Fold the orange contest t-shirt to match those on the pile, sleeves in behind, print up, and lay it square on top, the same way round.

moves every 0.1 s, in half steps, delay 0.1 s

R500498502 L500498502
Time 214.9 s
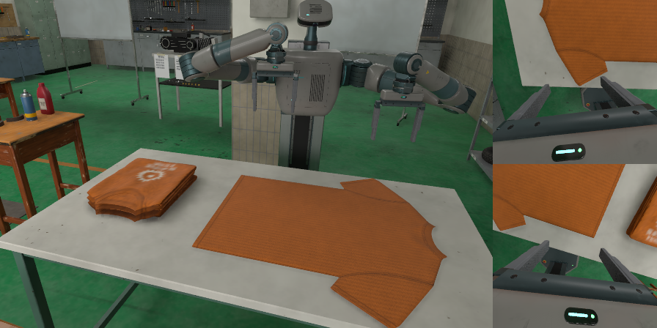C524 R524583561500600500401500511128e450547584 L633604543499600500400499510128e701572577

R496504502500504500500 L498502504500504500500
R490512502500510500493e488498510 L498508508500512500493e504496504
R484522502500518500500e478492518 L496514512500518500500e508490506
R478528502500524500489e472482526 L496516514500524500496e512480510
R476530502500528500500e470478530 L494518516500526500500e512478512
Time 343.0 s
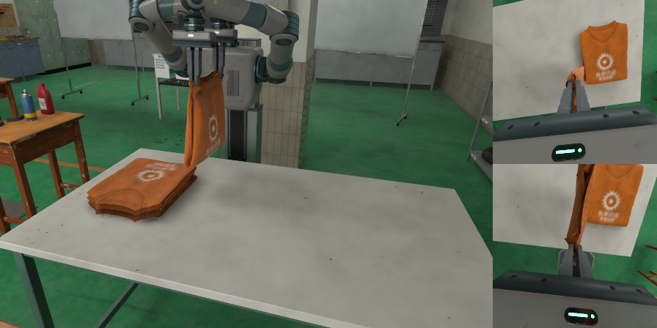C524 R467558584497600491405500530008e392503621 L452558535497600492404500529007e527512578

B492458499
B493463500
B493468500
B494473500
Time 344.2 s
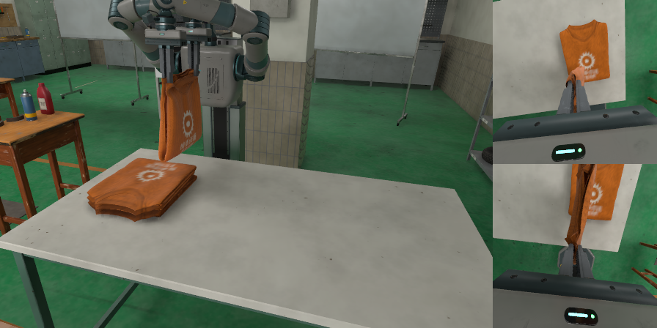C524 R447558594497600492405500530008e372503632 L432558546497600492404499529007e507512589

hold
hold
hold
hold
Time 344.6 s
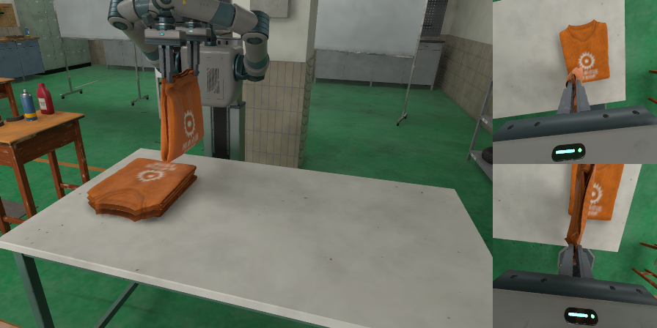C524 R447558594497600491405500530008e372503632 L432558546497600492404499529007e507512589

hold
hold
hold
hold
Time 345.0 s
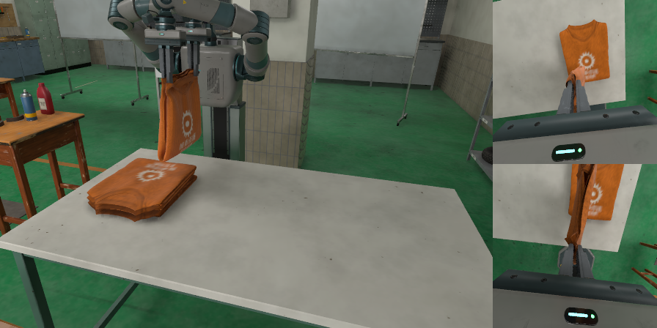C524 R447558594497600491405500530008e372503632 L432558546497600492404499529007e507512589

hold
hold
hold
hold
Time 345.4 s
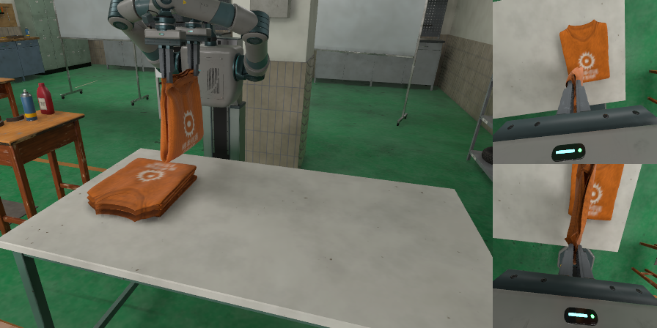C524 R447558594497600491405500530008e372503632 L432558546497600492404499529007e507512589

hold
B500495500
B501484501
B501470502
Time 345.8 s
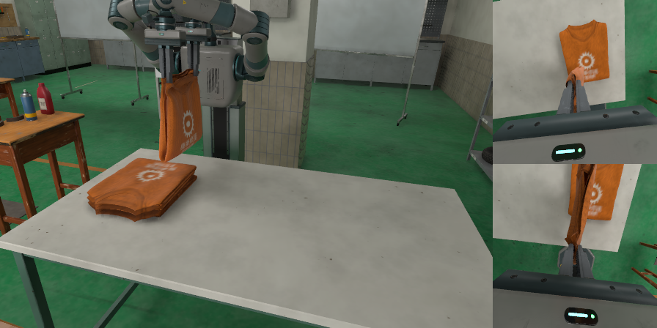C524 R446558595496600492405499530008e370503632 L431558547496600492404499529007e504512590

B501457503
B502446503
B502439503
B502436503
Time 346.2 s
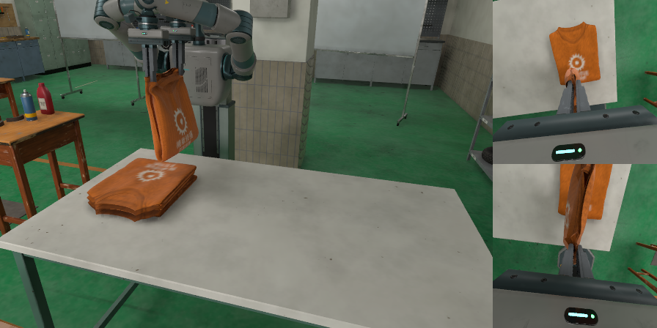C524 R425558600497600491404500529008e349503637 L410558552497600492404500528007e485512595

B502436503
B503439504
B502445503
B502453502
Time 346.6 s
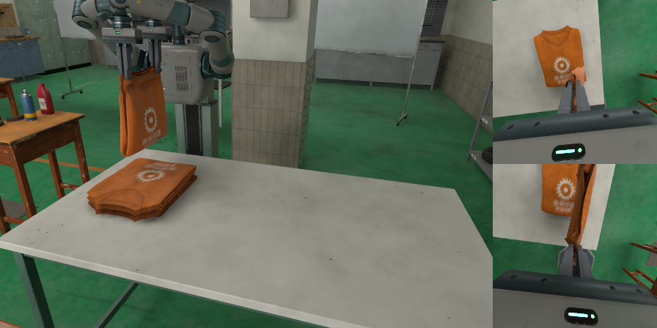C524 R402558607497600491404500528008e327503642 L387558558497600492404500527007e462512602

B501465501
B501478501
B500491501
B500495505
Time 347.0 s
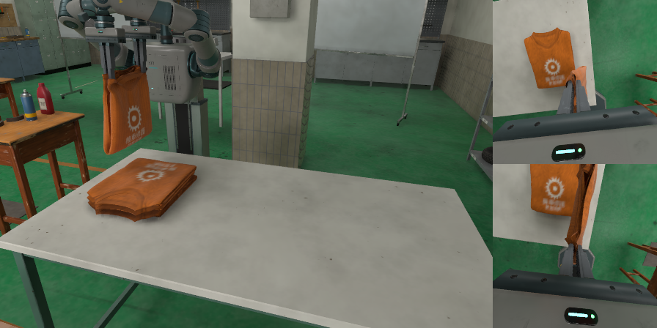C524 R391558609498600491404500528008e317503645 L377558561498600492404500527007e452512605

B501493513
B502485521
B503478529
B503472536
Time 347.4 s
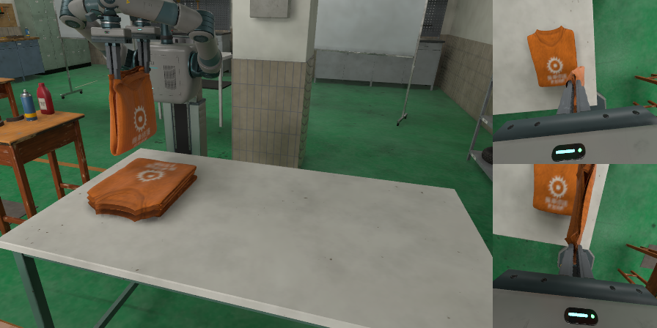C524 R394558609497600491403499523008e316503641 L383558560497600492402499522007e454512609

B504467544
B505462551
B506457558
B507453564
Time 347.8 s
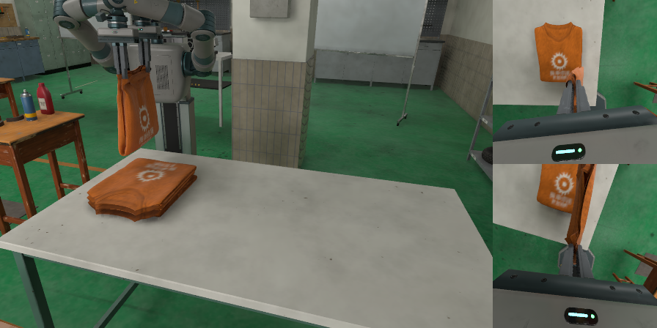C524 R396558612499600491400500509008e315503632 L392558561499600491400499508007e455512619

B508449569
B509446574
B510443578
B510440581
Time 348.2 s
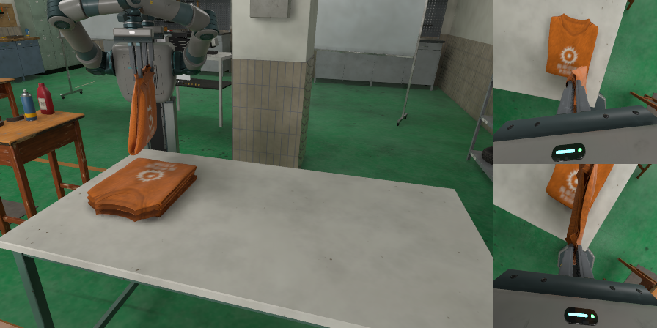C524 R399558615501600491401500488008e315503618 L405558565501600491401500487007e455512635

B510438584
B511436586
B511435587
B511435588
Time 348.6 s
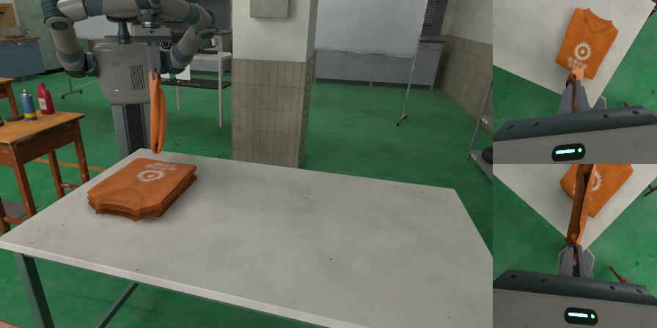C524 R401558620503600491407500464008e319503602 L419558573503600492407499463007e451512653

B511436587
B511437586
B511438584
B510440582
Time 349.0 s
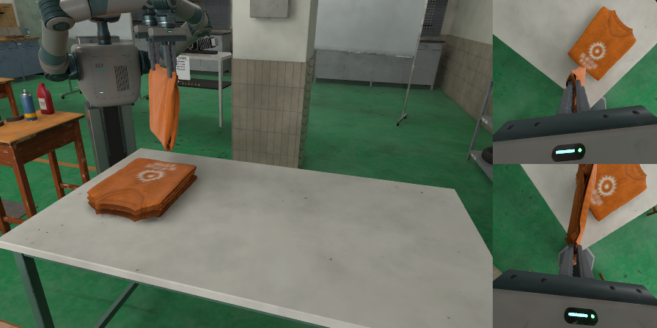C524 R402558625505600492418500442008e327503587 L432558584505600493419499441007e442512670

B509443578
B509446573
B508449568
B507453563
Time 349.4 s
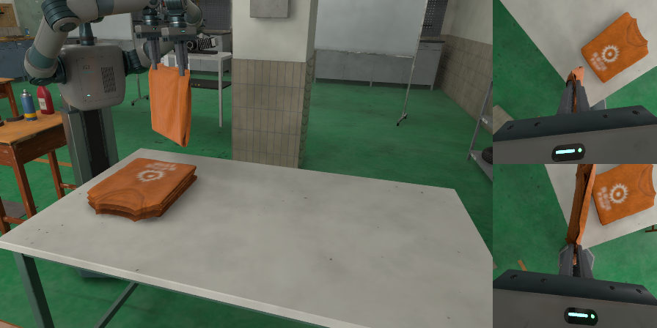C524 R402558630507600494433500426008e337503577 L439558596506600494434499425007e432512682

B506458557
B506463551
B504468544
B503473536
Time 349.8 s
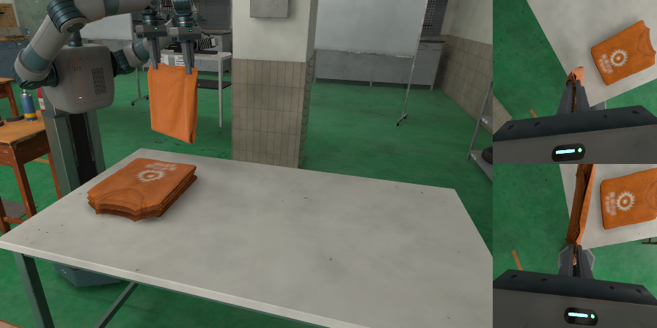C524 R401558633507600495445500417008e345503571 L444558605507600495446500416007e423512689

B502479528
B502485521
B501491513
B501495505
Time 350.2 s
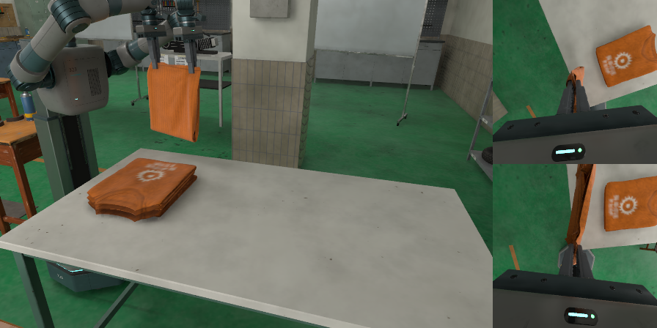C524 R401558634508600495450500413008e349503569 L445558609507600495452500413007e419512692

B502493500
B506485499
B510474500
B514464500
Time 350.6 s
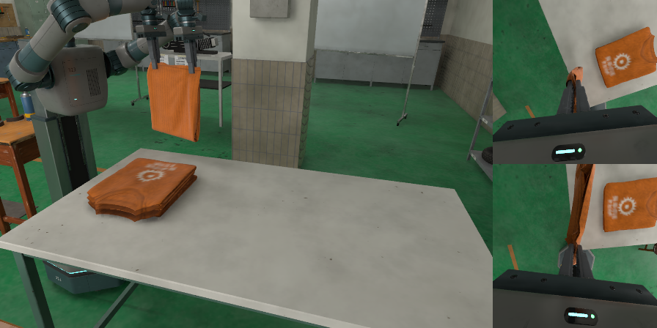C524 R400558630508600495450499413008e348503562 L444558605507600495452499412007e418512685

B517455500
B519448500
B521442500
B523438500
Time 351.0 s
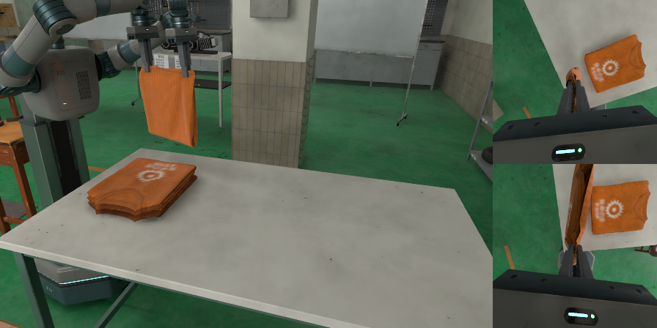C524 R397558606508600495450500413008e344503540 L441558581507600495452500413007e414512663

B525435501
B525434500
B525434500
B524436500
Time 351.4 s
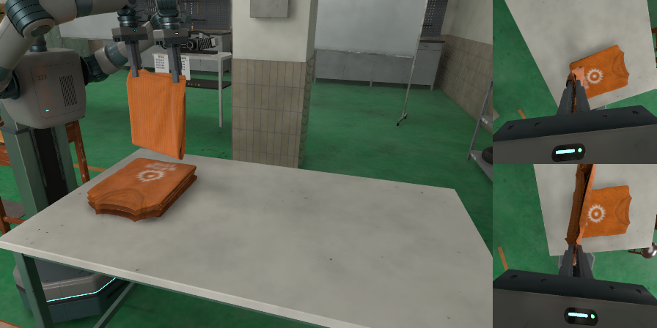C524 R393558577508600495450500413008e341503512 L437558552507600495452500412007e410512635

B523440500
B520445500
B518452500
B515460500
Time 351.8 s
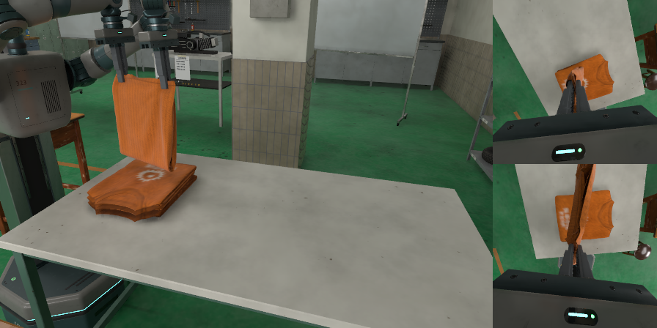C524 R389558555508600496450500413008e338503492 L433558530507600496452500412007e408512616

B512469500
B508478500
B504488500
hold
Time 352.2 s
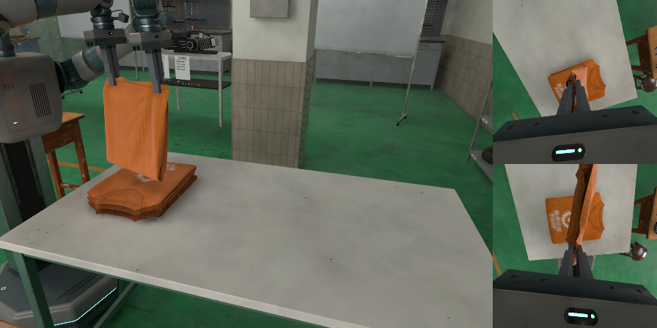C524 R387558542508600496450500413008e336503478 L431558517507600496452500412007e405512601

hold
hold
hold
hold
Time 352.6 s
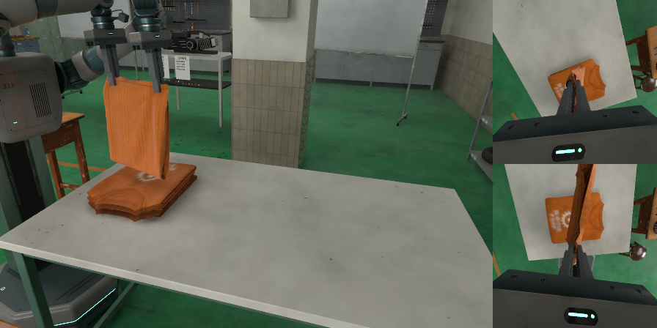C524 R388558543508600495450500413008e335503477 L432558518507600495452499412007e405512600

hold
hold
hold
R496498502
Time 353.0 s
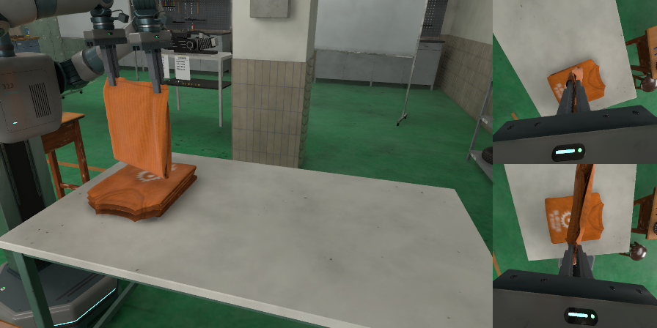C524 R387558543508600495450500413008e335503477 L431558518507600495452500412007e405512600

hold
hold
R497498499500500500500
hold
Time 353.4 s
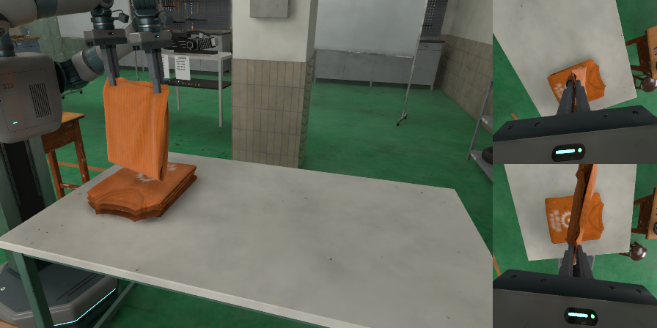C524 R388558543508600495450500413008e335503477 L432558518507600495452500412007e405512600

hold
hold
hold
hold
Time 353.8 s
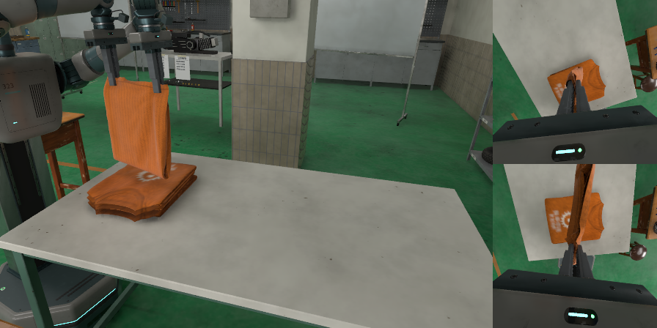C524 R388558543508600495450500413008e335503477 L432558518507600495452500412007e405512600

hold
hold
hold
hold
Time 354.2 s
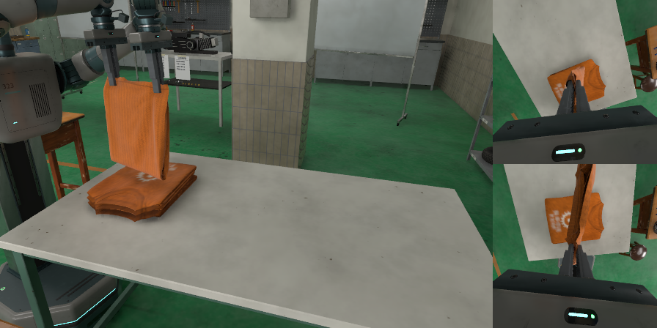C524 R388558543508600495450500413008e335503477 L432558518507600495452500412007e405512600

hold
hold
R496498506500498500500 L499498507500498500500
R496500510 L499498513
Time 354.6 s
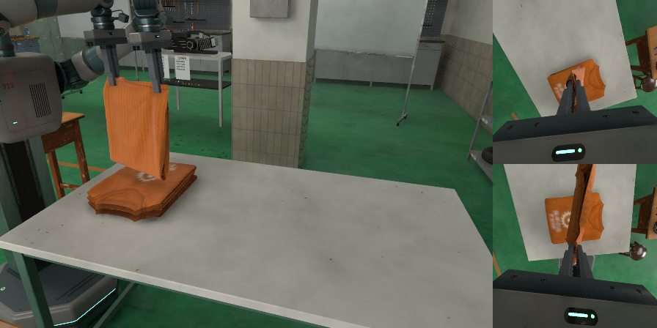C524 R388558543508600495450500413008e335503477 L432558518507600495452500412007e405512600

R498500516500496500500 L502500521500496500500
R500502520501496502500 L504500524501496502500
R502502521501494502500 L505500528501494502500
R502502521501494502500 L505500528
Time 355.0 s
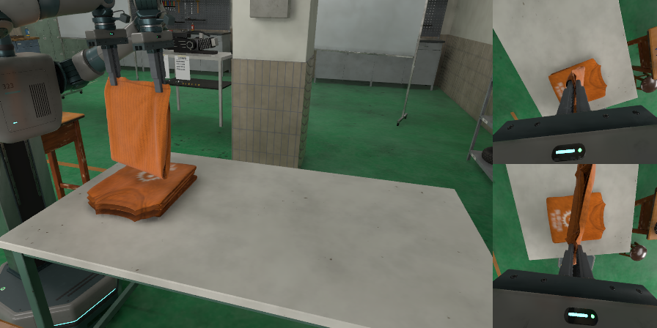C524 R388558546507600496452500412008e337504479 L432559522507600496454499411007e406512604

R502502521501494502500 L504500531501494502500
R501500523503494501500 L505500533
R500502526503494501500 L505502537501494502500
R502502530501494502500 L505504539501494502500
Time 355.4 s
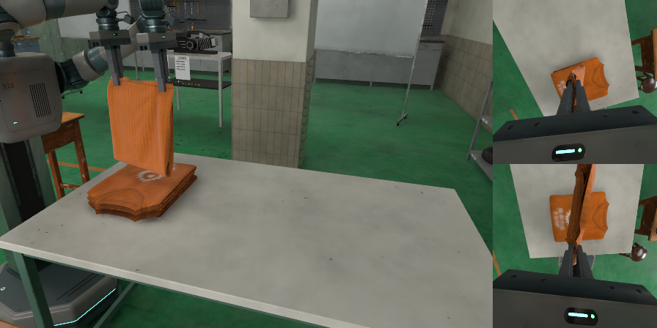C524 R389559549506600497454500411008e339505482 L434559527506600496456499410007e407513609

R504502531501492502500 L508504540501494502500
R504502531501492502500 L508502540501494502500
R504504531501492502500 L509502542501494502500e503502529
R502502532501492502500 L507502543503492501500
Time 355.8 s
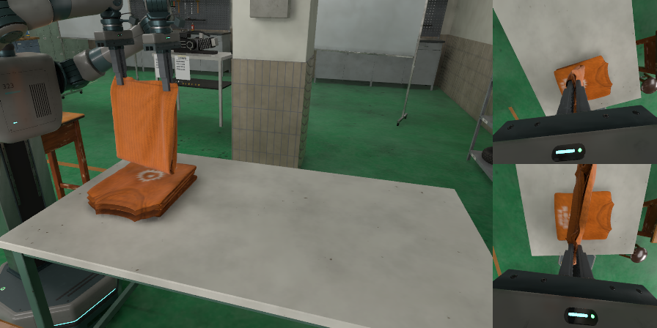C524 R390560555505600497458500409008e341506487 L436560534505600497459499409007e409514615

R503502533503492501500 L508500544503492501500
R503500533503492501500 L509500546501492502500
R503502533 L509502546501492502500
R504504535501494502500 L509502546502492504500
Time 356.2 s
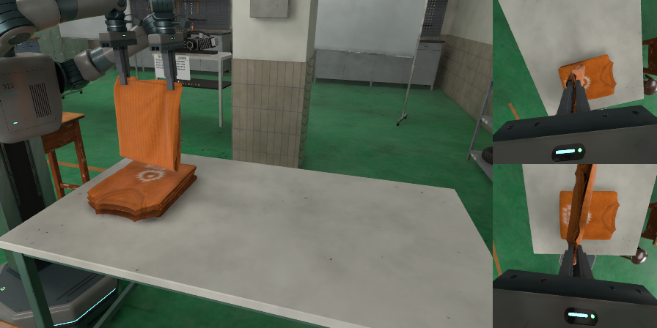C524 R391560560504600498461500408008e343507492 L438561542504600497463499407007e409515621

R504504535501492502500 L508502544
R501504534501492502500 L506502545502494504500
R502504532501492502500 L505502543501494502500
R502504530501492502500 L506502541501492502500
